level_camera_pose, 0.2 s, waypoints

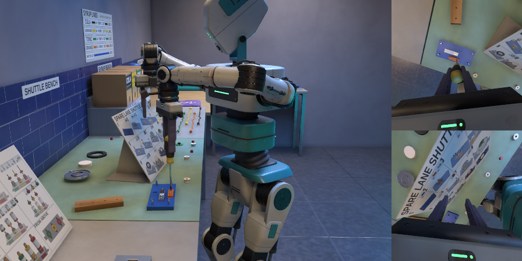R -183 316 1540, 0 100 -1, 96 0 28, 54. L -94 381 1271, 0 100 0, -45 0 89, 29. Base. Camera 565, 0 24 97, 100 1 0
R454579635500600499596500528054 L476595568500600500455500589029 B500500500

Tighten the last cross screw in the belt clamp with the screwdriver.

L477594568500600501463500593000
